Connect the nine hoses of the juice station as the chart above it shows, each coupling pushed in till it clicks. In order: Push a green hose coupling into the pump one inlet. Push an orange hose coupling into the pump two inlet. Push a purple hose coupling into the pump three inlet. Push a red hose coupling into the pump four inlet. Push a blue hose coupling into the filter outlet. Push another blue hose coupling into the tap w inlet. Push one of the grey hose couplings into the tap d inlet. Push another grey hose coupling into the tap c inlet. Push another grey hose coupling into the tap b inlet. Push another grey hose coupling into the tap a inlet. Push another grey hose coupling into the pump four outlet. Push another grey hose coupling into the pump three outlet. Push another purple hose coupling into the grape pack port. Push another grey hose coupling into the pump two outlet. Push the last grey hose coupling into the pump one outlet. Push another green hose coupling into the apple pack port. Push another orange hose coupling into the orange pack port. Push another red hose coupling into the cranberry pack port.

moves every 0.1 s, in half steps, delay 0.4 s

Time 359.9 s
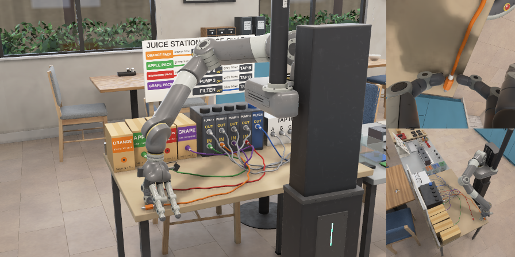C517 R463679589492599490554496416022t500476658i530622659m500522660r470625657e516552660

Rt500504501m500495500
Rm500495500
Rt500503501m500495500
Rt500503501m500495500
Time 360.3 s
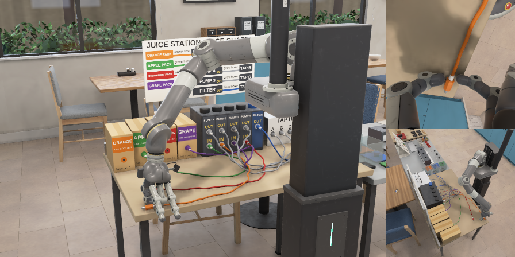C517 R463679589492599490554496416021t500476657i530622659m500521660r470625657e517552660

Rt500501499i500499501m500495497r500499501
R502506500t500507495i500494505m500486491r500494505
Rt500513492i500493506m500477485r500493506
Rt500516492i500492506m500475484r500492506
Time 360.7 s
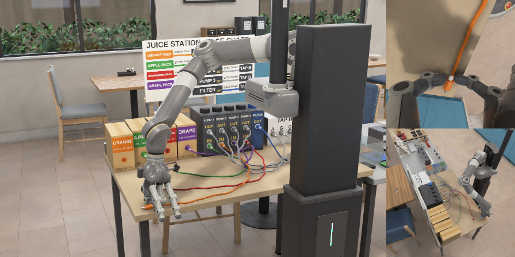C517 R463679589492599490554496416012t500480657i530624657m500516660r470625657e517552660

Rt500515493i500492506r500492506
Ri500492506m500476485r500492506
Ri500492505m500475485r500492505
Rt500515492i500492505r500492505
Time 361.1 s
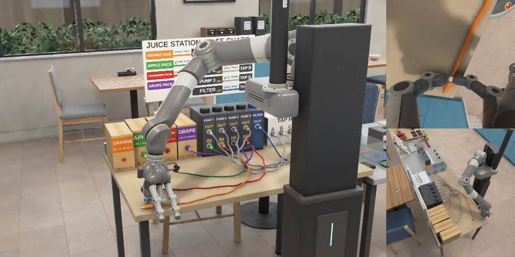C517 R463679589492599489554496416008t500482655i530619662m500513658r470619662e517553660

R502496498i500492505m500475484r500492505
R502486498i500492505m500474484r500492505
R500470500500502500500t500515493i500492504m500476485r500492504
R500454504t500512495i500492504m500480489r500491504
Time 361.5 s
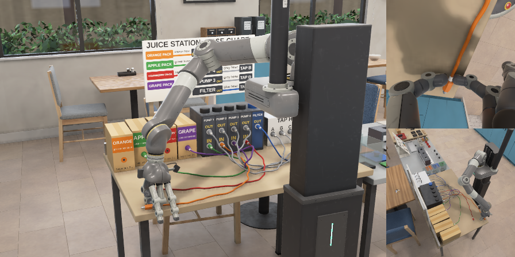C517 R463679589492599489554496416007t500482656i530610668m500513659r470610668e517553660

R495436508500506500500t500509497i500492504m500485492r500491504
R491422513502510500500t500507497i500493503m500487493
R487414519502514500500t500509496i500497501m500484491r500498501e513444517
R482412523502520500500t500511495m500481489e519446521
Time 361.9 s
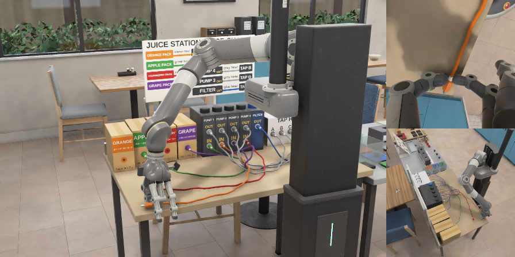C517 R463675589492599490554496416007t500483656i530599674m500513659r470599674e517548661

R478414533502524500500t500513493i500502499m500478486r500501499e517442515
R477418539502526498500t500514492m500476484r500502499e519446515
R471424546502530498500t500516491m500474482e519458515
R466438552504534500500m500473481
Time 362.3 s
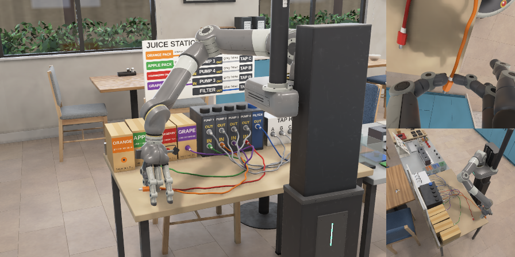C517 R461660592490599491548497412008t500482657i530592678m500514660r470592677e519538664

R464454558504534500500t500516491
R460464559504536498500
R459478563504536498500m500474483e504494502
R463492564504536500500t500512494i500499500m500478487r500499501
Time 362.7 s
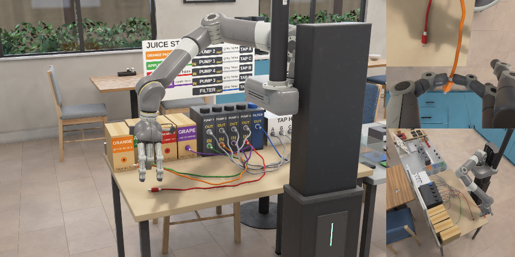C517 R455640602489599495525498403007t500483657i530593677m500513660r470594676e524525668

R467504564504536500500t500510495i500498501m500482490r500497501
R470512562504536500500t500509496i500499500m500483491r500498501
R472522560504536498500
R472530560504536498500i500501500r500501500e490528495
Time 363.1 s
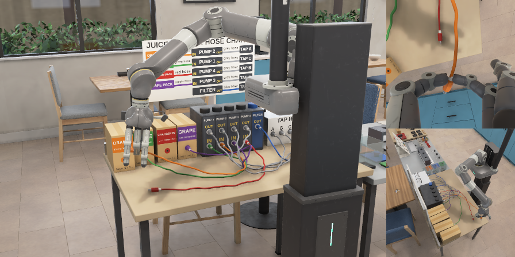C517 R446633616489599501498501400007t500483657i530594677m500513660r470594676e525523669

R476538558504536498500t500511494m500480488r500501499e488540495
R478542557504536498500t500510495m500482490
R478546557504536500500t500511494m500480488
R478550555504536500500t500510495m500482490
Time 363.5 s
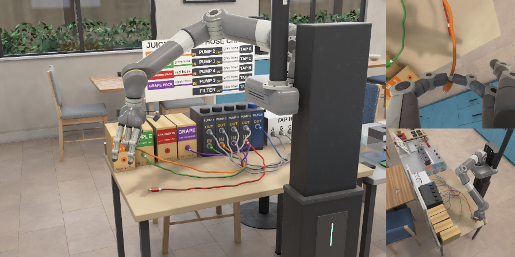C517 R440637630491599507470504405007t500483657i530592677m500514661r470593677e524527668

R480556553504536498500t500511494m500480488
R482558553502534498500t500513493i500501499m500477486r500501500
R483556549502528498500t500515492m500475484
R483550547502524500500t500516490m500473481e485554479
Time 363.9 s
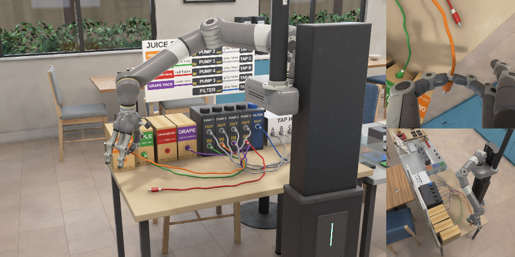C517 R435647643495599511445506417007t500483657i530593677m500514661r470593676e520536666

R485544541502518500500t500517490m500472480e491552481
R489538539502514500500
R490528531502508502500
R492520524502504502500t500516491m500473482
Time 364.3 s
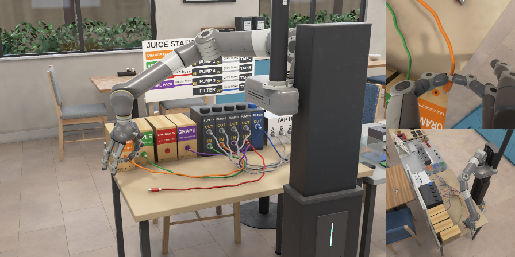C517 R431658653500599513428509431007t500483657i530594677m500513661r470594676e517544662

R495514516t500514492i500499501m500475484r500499500
R495510510t500511494i500497502m500480488r500496502
Rt500508496i500496502m500485492
Rt500510495i500499500m500482490r500499500
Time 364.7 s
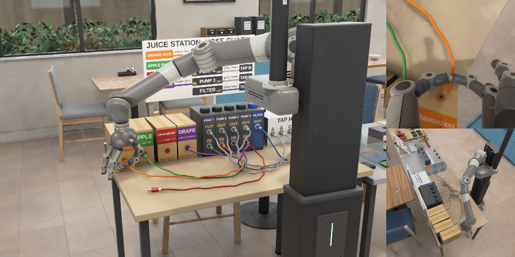C517 R428667662502599514421510440006t500483657i530594676m500513661r470594676e515555657

R502498500500502500500t500512494i500501499m500480487r500502499
Rt500513493i500503499m500477485
Ri500502499
Rt500511494i500499500m500481488r500499500
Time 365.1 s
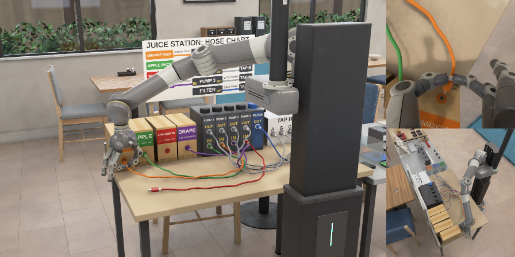C517 R427669664502599514420510440007t500483657i530591678m500514661r470591678e515556656

R500496504t500512493i500499500m500478486r500501500
R497492510t500514492i500501500m500476484
R497492512t500516491m500473482
R497494512t500517490m500471480
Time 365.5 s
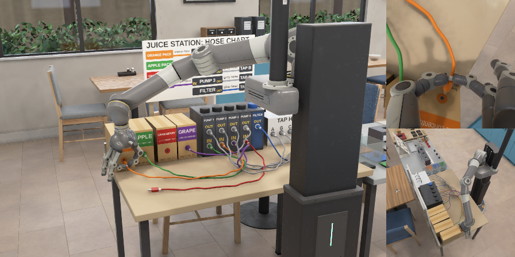C517 R428669664502599514420510441007t500483657i530593677m500513661r470593677e515556656

R497498510
R495502508
R495504508
R495500510
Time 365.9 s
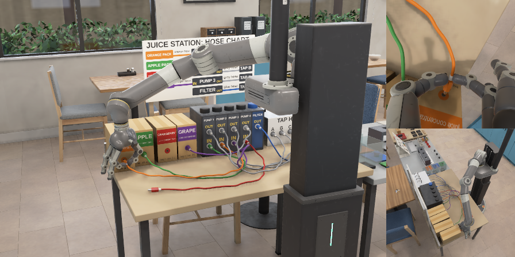C517 R427667666502599514420510441006t500483657i530594677m500513661r470594677e515556656

R497496508504502502500
R497492508506502504500t500516490m500474482
R497492508506502504500t500518489m500471480
R497492508506502504500
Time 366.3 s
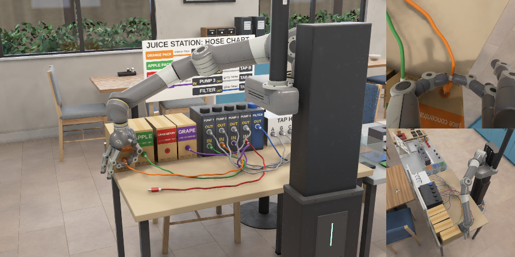C517 R426668668502599514420510441006t500483658i530594677m500513661r470594677e514557655

R497492508
hold
hold
hold
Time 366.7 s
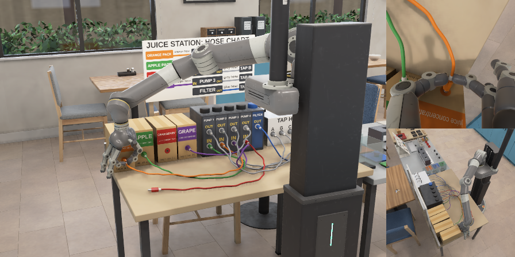C517 R426667668500599517419510443006t500483658i530594677m500513661r470594677e515555656

hold
R496494506
R493494510
R493494514
R493494518
R493494520
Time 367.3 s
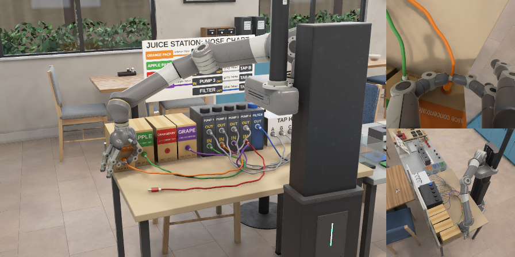C517 R426667669499598518419510443006t500483658i530594677m500513661r470594677e515555656

R493494520
R493494518
R495494516
hold
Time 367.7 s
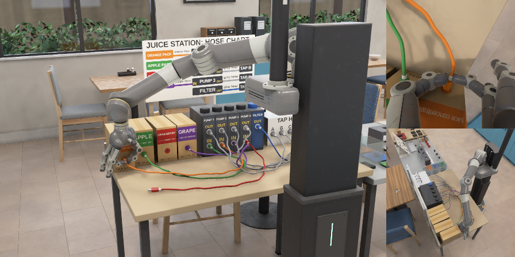C517 R425667670500598517419510443006t500483658i530594677m500513661r470594677e514556655

hold
R495494518
R492494524
R490494527
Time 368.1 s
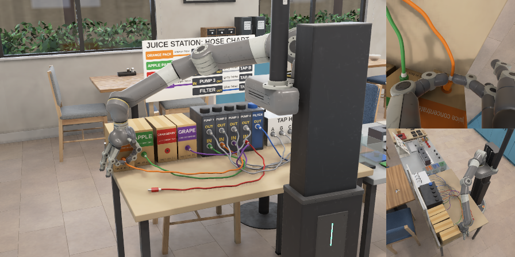C517 R425667670499598517419510443006t500483658i530594677m500513661r470594677e514556655

R490494527
R490492529
R492494532
R494494526
R494494522
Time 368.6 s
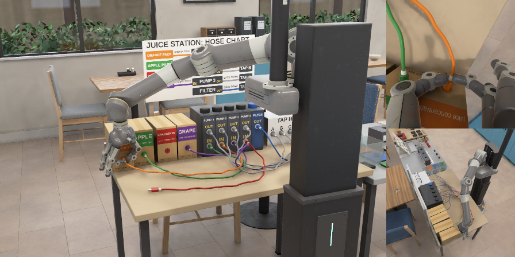C517 R424667672500599517419510443006t500483658i530594677m500513661r470594677e514557654

R495494518
hold
hold
R499494508
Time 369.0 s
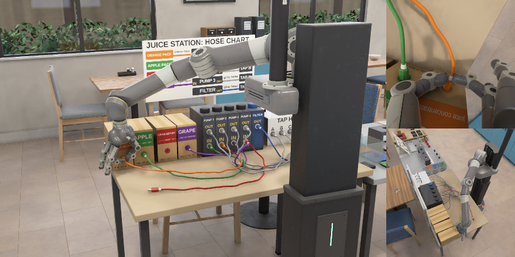C517 R423667676499598517419510443006t500483658i530594677m500513661r470594677e513558652

R502494504i500501499r500501499
Rt500512492i500508496m500479486r500508496
Rt500500498i500519489m500496494r500519490
Rt500491501i500522487m500509498r500520488
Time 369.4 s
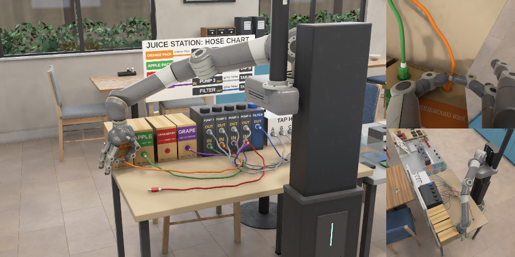C517 R423667677499598517419510443006t500483658i530594677m500513661r470594677e512559651

R500496502t500490501i500516489m500511499r500516489
Rt500491500i500513490m500511500r500512490
Rt500496499i500509493m500505500r500510492
Rt500499499m500501500
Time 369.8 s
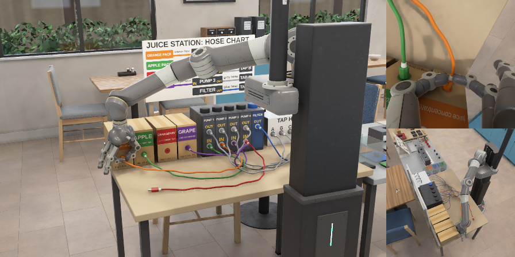C517 R423666677499598518419510443008t500482658i530607670m500514661r470608670e513558652

hold
hold
Rm500499500
hold
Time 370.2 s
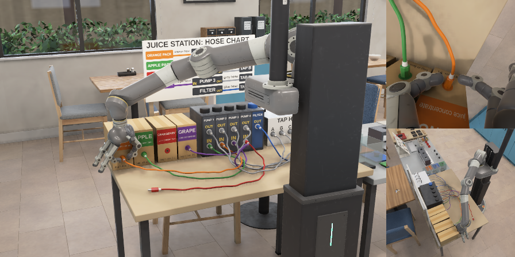C517 R423666677499598518418510443027t500474658i530623658m500525660r470622659e513558652

hold
R500496498
R502490498
R505480492
R507472484e510474525
R512462475500500502500e517466537
R518460471498500502500e523454540
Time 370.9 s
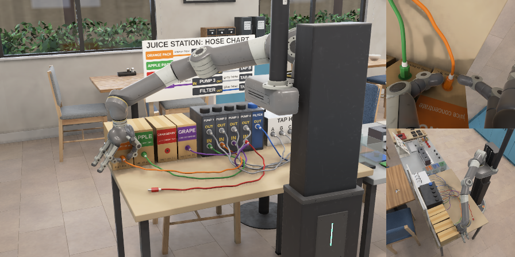C517 R423666677499598518419510443026t500474658i530625657m500524660r470625657e513557653

R526462474495500508500t500502499i500499501m500497499r500498501e532452552
R535470480493502512500t500500501i500499500m500500501r500499500
R544478497491502519500t500502499i500499501m500496499r500499501
R551488510488502525500t500500501i500501499m500500501r500502499
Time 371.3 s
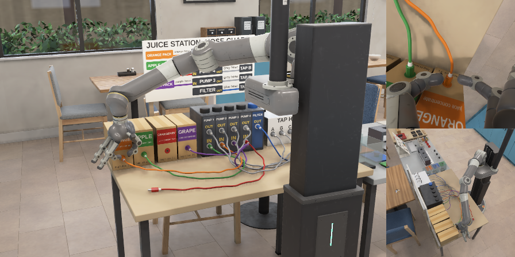C517 R424659672498598518418509443026t500474658i530625657m500524660r470625657e517549660

R555496520486502529500t500501500i500504496
R554500526486502531500i500503497e619510580
R556508528486502529500i500503497m500501500e618524568
R554514528486502527500e613532554
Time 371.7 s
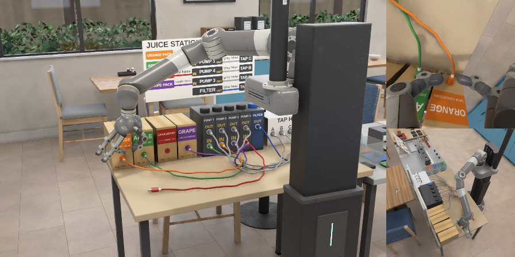C517 R433653670486598514418496443023t500475657i530622660m500521659r470624657e532540677

R546514525488502523500e598532539
R539512521491502517500e578528526
R529512514495502510500e549524513
R517510509498502506500e532512508
